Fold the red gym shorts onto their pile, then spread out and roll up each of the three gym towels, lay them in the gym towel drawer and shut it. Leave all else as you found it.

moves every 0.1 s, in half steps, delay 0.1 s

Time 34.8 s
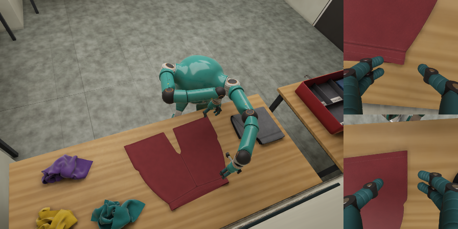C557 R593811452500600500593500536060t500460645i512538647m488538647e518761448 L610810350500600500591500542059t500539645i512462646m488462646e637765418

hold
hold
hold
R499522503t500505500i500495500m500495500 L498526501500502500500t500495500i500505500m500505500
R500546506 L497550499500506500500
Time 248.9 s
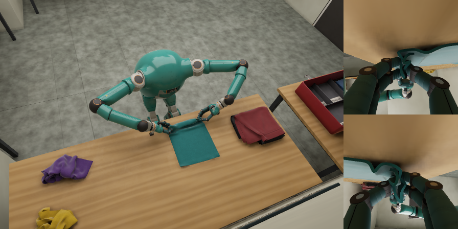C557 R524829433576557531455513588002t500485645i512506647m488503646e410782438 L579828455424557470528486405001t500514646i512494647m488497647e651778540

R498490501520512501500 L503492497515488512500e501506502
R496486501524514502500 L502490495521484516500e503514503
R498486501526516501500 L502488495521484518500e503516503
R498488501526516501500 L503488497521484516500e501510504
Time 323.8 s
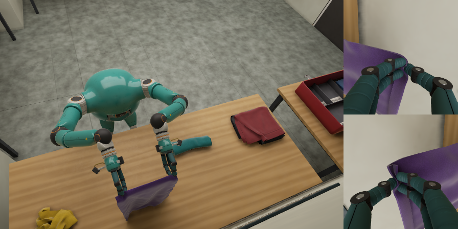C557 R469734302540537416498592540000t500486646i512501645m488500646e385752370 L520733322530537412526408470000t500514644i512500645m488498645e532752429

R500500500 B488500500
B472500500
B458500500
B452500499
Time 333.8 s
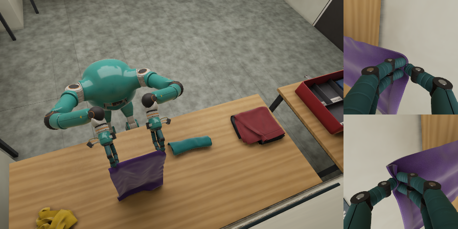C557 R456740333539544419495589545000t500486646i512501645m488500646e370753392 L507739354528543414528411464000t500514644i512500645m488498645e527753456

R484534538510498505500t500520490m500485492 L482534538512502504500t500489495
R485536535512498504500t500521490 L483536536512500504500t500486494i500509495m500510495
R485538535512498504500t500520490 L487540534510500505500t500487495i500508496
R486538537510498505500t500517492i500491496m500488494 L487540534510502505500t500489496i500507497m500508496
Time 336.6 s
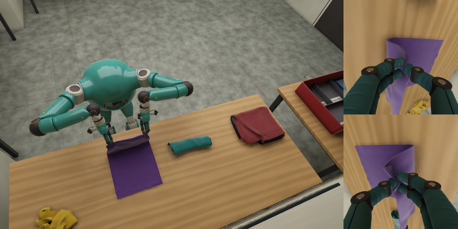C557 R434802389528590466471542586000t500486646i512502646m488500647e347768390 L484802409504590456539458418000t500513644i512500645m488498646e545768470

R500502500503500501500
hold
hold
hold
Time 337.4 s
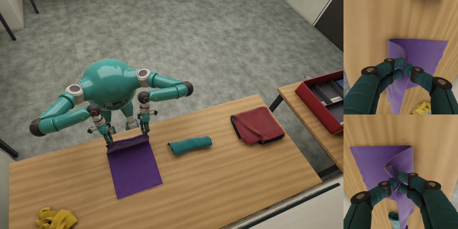C557 R433803390527591468471540587000t500486646i512502646m488501647e347768390 L484803410503590457539460417000t500513644i512500645m488498646e545768470

R496508512504498501500 L494510513505500502500
R490518525510498503500 L488518526510502505500
R487522528510498505500 L488522532511502507500
R487522528510498505500 L488522532511502507500
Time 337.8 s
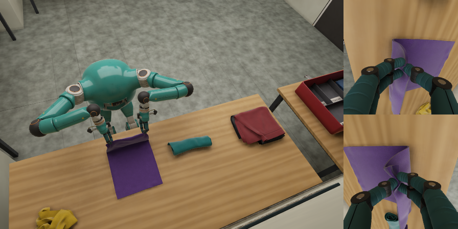C557 R432806393526592472469536588000t500486646i512502646m488501647e347769390 L482805413501592462539464415000t500513644i512500645m488498646e545769470

R487524530513498506500 L488522532512502504500
R487524530513498506500 L487522530512502504500
R487522528512498504500 L487522530513502506500
R487522528512498504500 L488522532513502506500e505502507
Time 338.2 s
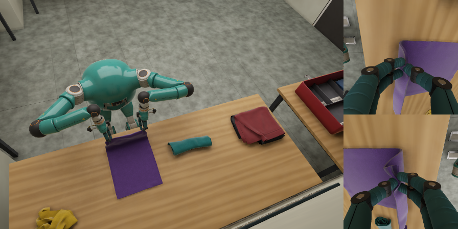C557 R429811400523595480467527591000t500486645i512502646m488501647e346770389 L480810420497595470539473412000t500513644i512499645m488498646e546771470

R489524527512498504500 L489524529512502504500
R490528525513498506500 L491526527512502504500
R489530523513498506500e498504501 L490528525513502506500
R490528525512498504500e496504501 L490528525513502506500
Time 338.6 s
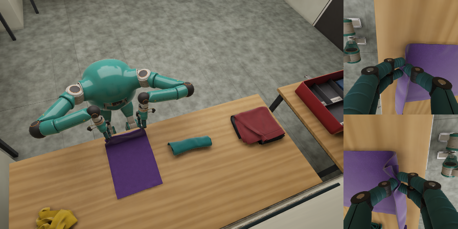C557 R426817406519598489465517592000t500486645i512502646m488501647e345773389 L477816427493597478539483409000t500513644i512499646m488497646e547772471

R490526525510498505500 L490528525512502504500
R487528524510498505500 L490530525512502504500
R488528526512498504500 L490530525512502504500
R489526523512500504500 L491528522510502505500
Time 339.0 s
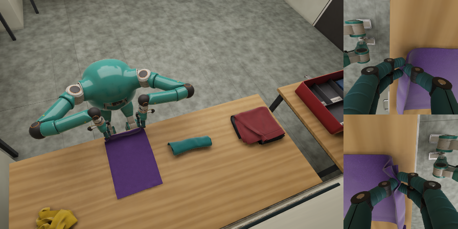C557 R424823412516599498463508593000t500487645i512502646m488501647e344774389 L475822432490599488538492408000t500513644i512499646m488497646e548775471

R494516513508500504500 L495516515
R498506505 L498506505503500501500
L500500500
hold
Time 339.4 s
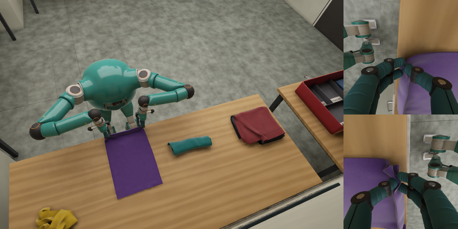C557 R423826415514599502463503593000t500487645i512502646m488501647e344776389 L474825435488599491537497407000t500513644i512499646m488497646e548777471

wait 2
R499504503 L499504504
R496510508503500501500 L500508506503500501500
R497512510 L501510508
R496510508503498501500 L499510509503500501500
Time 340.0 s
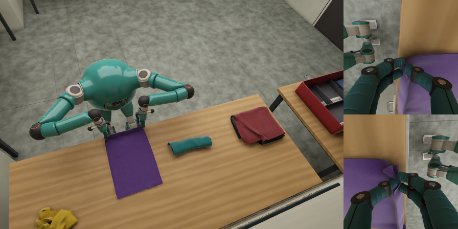C557 R422827415514599503463502593000t500487645i512502646m488501647e344777389 L474826436487599492537497407000t500513644i512499646m488497646e548777471

R496510508503498501500 L499510509504500501500
R496512508503500501500 L499510509
R498512505 L499510504
R500510500 L502510499
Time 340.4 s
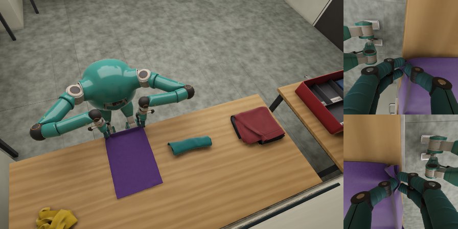C557 R422829417513599505462501593000t500487645i512502646m488501647e344778389 L474828438487599494537500407000t500513644i512499646m488497646e549778472

R501508497 L501510497
R501508496 L502508495
R501508491t500516492i500489494m500486493 L503506490
R503506486t500519491i500487493m500484492 L506502487
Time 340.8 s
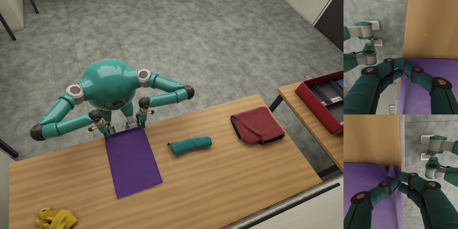C557 R422830417513599505462500593000t500487645i512502646m488501647e344779388 L474830437487599494537500407000t500513644i512499646m488497646e549780472

R507506483t500522489i500485492m500482490 L507500485
R507506483t500524487i500483491m500480489 L507500485
R507506483t500526485i500481489m500478487 L507502485
R507506483t500527484m500477486 L507502485
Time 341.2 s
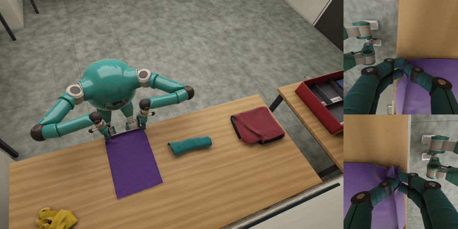C557 R423830414513599505462500593000t500487645i512502646m488501647e344779388 L475830434487599495537500407000t500513644i512499646m488497646e549780471

R507506483 L507502485
R507506483i500481489 L507500485
R507506483 L507500485
R504506482 L507502483
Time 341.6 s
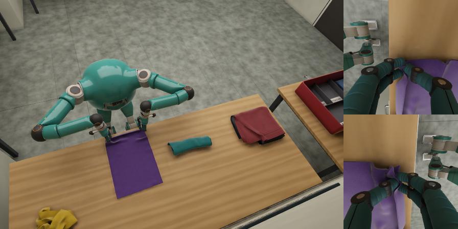C557 R424830411513599505462500593000t500488645i512501645m488501646e345780388 L477830431487599495537500407000t500513644i512499646m488497646e549781471

R504506482 L505502483
R506506481 L505500485
R507506483 L507500485e500492500
R505504485 L507502485e500494500
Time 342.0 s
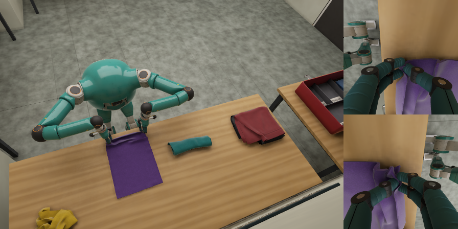C557 R426831408513599505462500593000t500488645i512501645m488501646e345781388 L478830428487599494537500407000t500513644i512499646m488497646e548781470

R504504488 L505500490
hold
hold
R499506498
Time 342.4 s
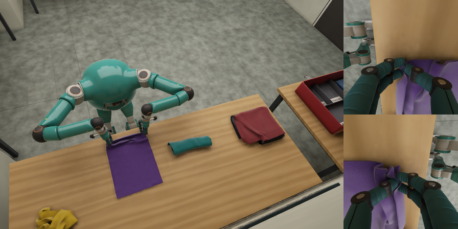C557 R426830405513599505462500593000t500488645i512501645m488501646e346781387 L479830426487599494537500407000t500513644i512499646m488497646e548780470

R498506501 L501500502
R495502508502500499500e494490502 L497498510
R493498515e492490503 L492496518
R490496520 L488494521
R488494521 L490492520
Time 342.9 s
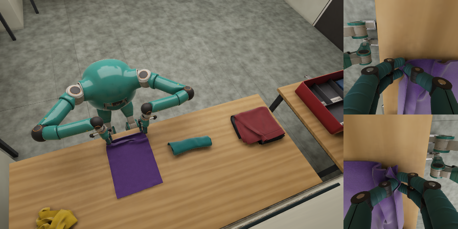C557 R426830407513599505462500593000t500487645i512501645m488501646e345780388 L478830428487599494537500407000t500513644i512499646m488497646e548780470

R488494521t500522489i500485492m500481490 L490492520
R491494522t500517493i500489495m500486493 L491494522503502501500
R491496522503500501500t500513495i500492497m500489495 L491496522
R491500522505500502500i500492496 L491500522503500501500
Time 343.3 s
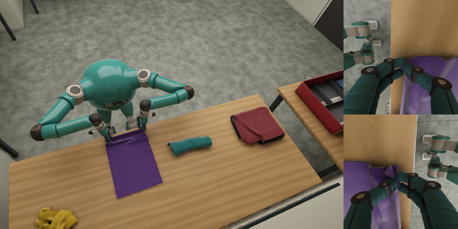C557 R423829412513599506462500593000t500487645i512502646m488501647e344779388 L476828433487599495537500407000t500513644i512499646m488497646e548779471

R491502522505498502500 L489502523505500502500
R491504522505498502500 L489502523505500502500
R489504523505500502500 L492504524505500502500
R489504523 L491504522505502502500
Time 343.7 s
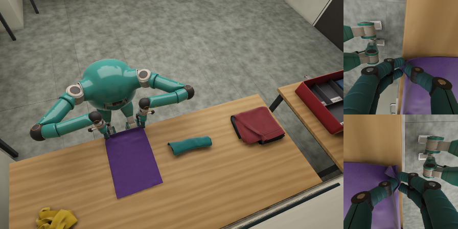C557 R421829417512599509461496592000t500487645i512502646m488501647e344779388 L473828438486599498537503407000t500513644i512499646m488497646e549779471

R494502513503500501500 L495502515
hold
R500500500
hold
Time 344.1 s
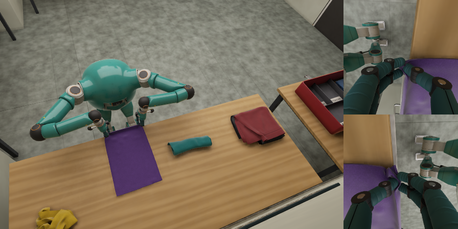C557 R420830420511599511462494592000t500487645i512502646m488501647e343779389 L472829441485599500536505407000t500513644i512499646m488497646e549779472

Rt500513494 Lt500490496
Rt500507496i500499498m500497497 Lt500495498i500501499m500502498
R500498500t500495499i500513500m500513499 L500498500t500506501i500486501m500488500
R501498502t500487500i500522500m500523499 L500498500500498500500t500513501i500479501m500479500
R501498502t500485501i500523501m500523500 L499498498t500515501i500476500m500477500
R501498502i500516501 L499498498i500483500m500484500
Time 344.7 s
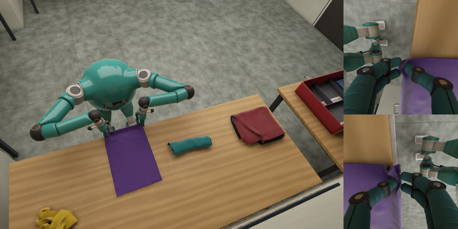C557 R420829420511599511462494592010t500483644i512511646m488510646e344779388 L472828441485599500536506407011t500517645i512490646m488489646e549779472

Rt500495500i500507500m500508500 Lt500504500i500491500m500493500
R500498500t500499500i500502500m500502500 L500498500499500498500
R500496500
L500498500
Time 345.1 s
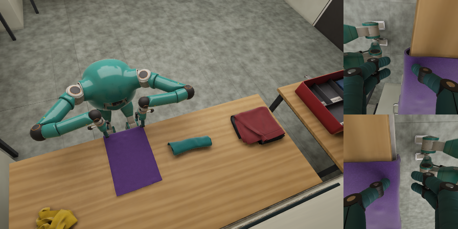C557 R420829420511599511462494592036t500473645i512526646m488526646e344779388 L472828441485599500537505407036t500527645i512474646m488474646e549779471

R503496501498500501500 L502496499
R502486499 L501484497
R501472497499500498500 L501472497
R501466496499500498500 L501466497497500499500
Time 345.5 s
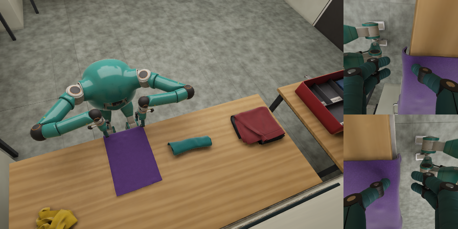C557 R420827420511599510462495592036t500473645i512526646m488526646e344778388 L473826440485599499537505407036t500527645i512474646m488474646e548778471

R501466496 L502466495
R503464497498500501500e501474504 L502464495
R503468497e503478503 L501466496
R501480497 L499478498
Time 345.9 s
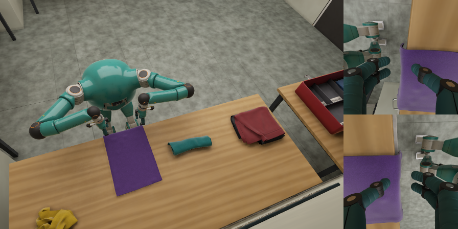C557 R421820420511599509462496592036t500473645i512526646m488526646e344774389 L473819439486599498537504407036t500527645i512474646m488474646e548774471

hold
hold
hold
hold
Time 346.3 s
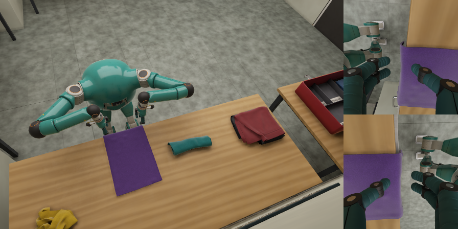C557 R421817419511599509462496592036t500473645i512526646m488526646e345772389 L473816439486599498537504407036t500527645i512474646m488474646e547773471

hold
R512498474493502498500 L509500473494498496500e497494497
R524496449486502497500 L518498445488498491500
R530494440484502497500 L521496435486498490500
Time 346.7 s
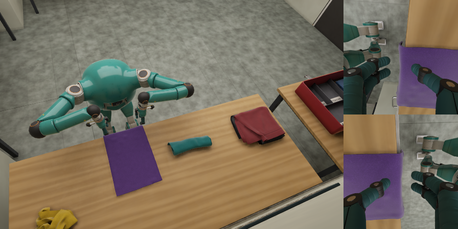C557 R422817417512599507462498593036t500473645i512526646m488526646e345772389 L474816437487599497537502407036t500527645i512474646m488474646e547773471

R530496440484502497500 L519496436487498492500
R530496440484502497500 L520498438487498492500
R528498441484502497500e518494498 L520498438488498490500
R530496440482502498500 L520498438486498490500
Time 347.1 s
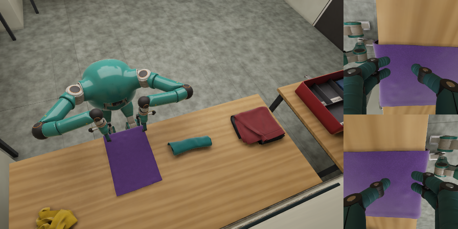C557 R428816404514599495463509593036t500473645i512526646m488526646e349773388 L478815423493599487538490408036t500527645i512474646m488474646e545773467

R530496440482500498500 L519496436486498490500
R528496443484500497500 L520498438486500490500
R528496441484502497500 L520498438486500490500e488496485
R530496440484502497500 L520498438486498490500
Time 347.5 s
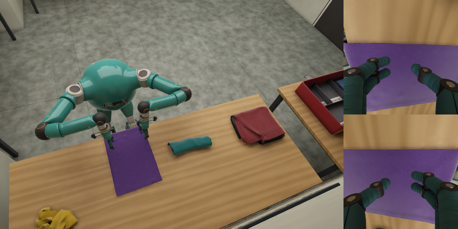C557 R435815390515597484464521591036t500473645i512526646m488526646e353773387 L483815409501597477538479410036t500527645i512474646m488474646e542774463

R528498441483502495500 L523498439486498490500
R530502440482502496500 L524502436486498490500
R529508439482500496500 L524508436486500490500
R527510439483500495500e512502498 L523510439484500491500
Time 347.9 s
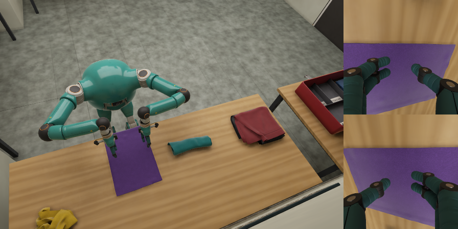C557 R441815377517594472466533588036t500473645i512526646m488526646e358774386 L488815395508594468537467413036t500527645i512474646m488474646e540774459

R524510438483502495500 L523510439484500491500
R527510439482502496500 L522510437484500491500
R527514439482500496500 L522512437484500491500
R527510439483500495500 L523512439484498491500
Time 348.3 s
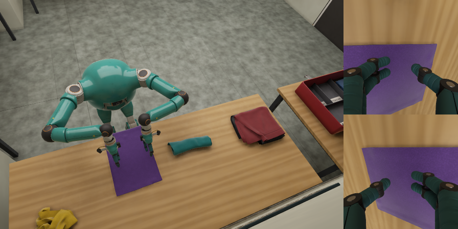C557 R447817363519590460468544584036t500473645i512526646m488526646e362775385 L493817381514590458534456417036t500527645i512474646m488474646e538776456

R527510439483500495500 L523510439484498491500
R527510439483500495500 L523510439485500493500
R527514439483500495500 L524514438487500492500e489508487
R525530444486500497500 L523530441488500491500
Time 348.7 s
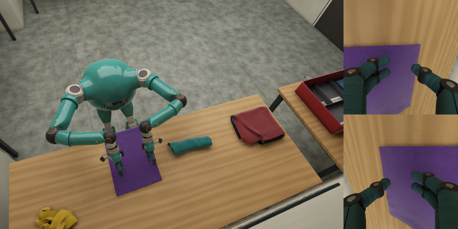C557 R453819349521584450469555578036t500473645i512526646m488526646e366779384 L498819367520583448532445423036t500527645i512474646m488474646e535780452

R520542450489500498500 L520540448490500495500
R513532470493500498500 L513532470493500498500
R505510490 L505512490
hold
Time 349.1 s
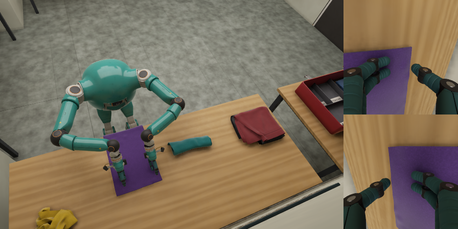C557 R457826339523579443470561573036t500473645i512526646m488526646e370783384 L502826356523579443530439427036t500527645i512474646m488474646e533783449

hold
hold
R500502500
R500504500 L501502502
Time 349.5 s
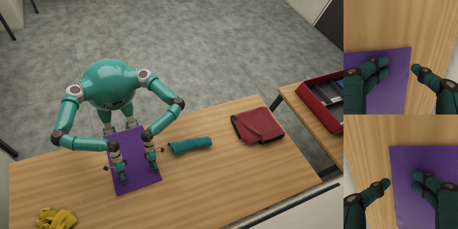C557 R457826339523579443470562573036t500473645i512526646m488526646e370784384 L502826356523579443530438427036t500527645i512474646m488474646e533784449

R500504500 L501504502
R500504500 L500506500
R500504500
R500504500 L500504500
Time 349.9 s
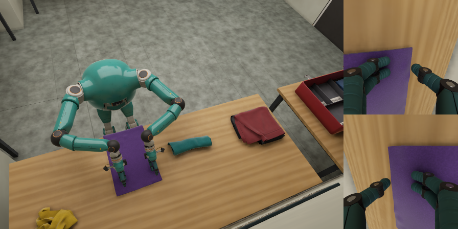C557 R457827339523579443470562573036t500473645i512526646m488526646e370784384 L502826356523579443530438427036t500527645i512474646m488474646e533784450

R500504500 L500504500
R500504500 L501504497
R503504490 L505504490
R508504480 L508504480
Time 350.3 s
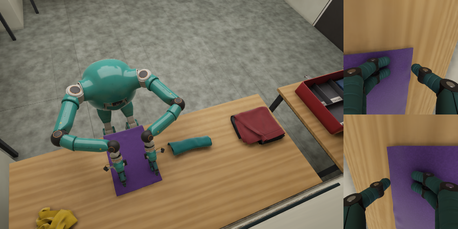C557 R457828339523579443470562573036t500473645i512526646m488526646e370784384 L502827356523579443530438427036t500527645i512474646m488474646e533784449

R510504475 L508504476i500501500
R510504475 L510504475
R510504475 L510504475i500500501
R510504475 L510504475m500499501
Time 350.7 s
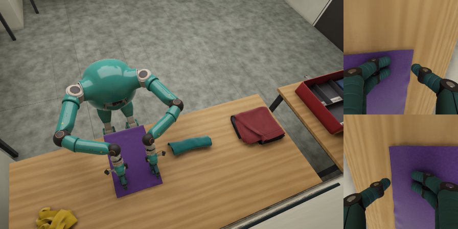C557 R459828333523579443470561573036t500473645i512526646m488526646e372785384 L504828351523579443530438427035t500527645i512475646m488475646e531785447

R510504475 L511502473
R512504474m500501500 L511504473i500498501
R511504473 L512504474
R509504473i500501501 L512504474
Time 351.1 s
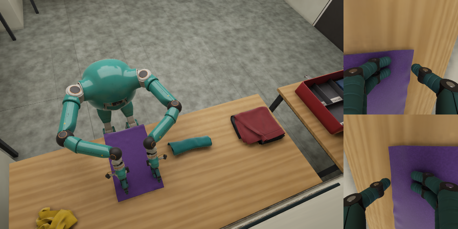C557 R462829328523579443470561573035t500473645i512525646m488525646e376786384 L506828346523579443530438427035t500527645i512475647m488475647e528786445

R510504475m500502501 L509504473i500497500m500498500
R509504473 L509504473
R511504473 L512504474
R511504473 L512504474
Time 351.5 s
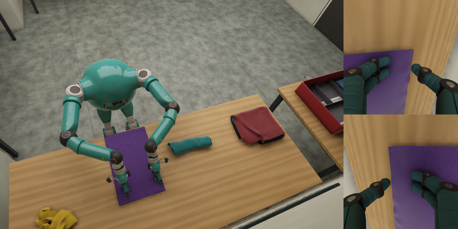C557 R464828323523579443470561573035t500473645i512525647m488525646e380786384 L508828340523579443530438427036t500527645i512475646m488474646e525786442

R510504475m500502501 L511506473
R508506476i500502501 L510504475m500498501
R507506483 L507504485
Li500497501
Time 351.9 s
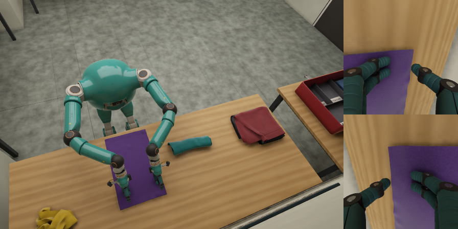C557 R466829318523579443470561573035t500473645i512525647m488525647e385787385 L510828335523579443530438427036t500527645i512474646m488474646e521787440

Rm500503500
hold
R500500500t500496500i500507500m500507500 L501500497t500505501i500492501m500493501
R498476505502500499500t500495500i500510500m500510501 L499476504502500499500i500491500m500491500
R493450515504500501500t500495500i500510500m500510501 L495450517504500501500t500505500i500490500m500491500
